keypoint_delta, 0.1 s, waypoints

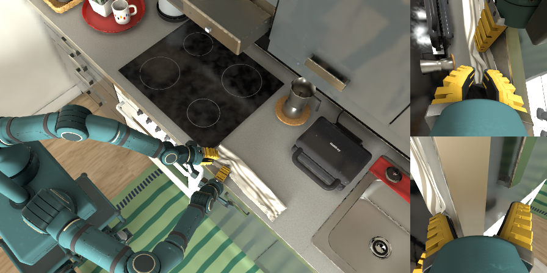R 109 1365 491, 41 64 65, -34 77 -54, 83. L 71 1289 557, 85 50 15, -49 87 -9, 16. Camera 2226, 3 89 45, 100 -3 0

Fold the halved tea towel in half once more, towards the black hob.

R500501500499503497502496502 L472493522502496502498504501
